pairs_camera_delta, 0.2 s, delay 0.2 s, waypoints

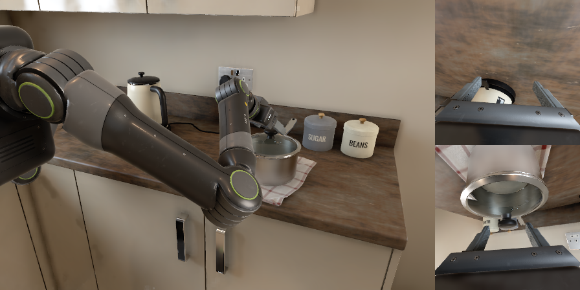R 152 -53 952, 56 33 76, -71 -29 64, 75. L -408 -59 1165, 35 67 65, -87 -3 50, 110. Camera 500, 0 -91 -41

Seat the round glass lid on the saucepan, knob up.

R: position x=-13 y=-19 z=-24 rotation rx=+0.0 ry=+0.0 rz=+0.1 | L: position x=-1 y=+1 z=+0 rotation rx=-0.1 ry=+0.4 rz=+0.0
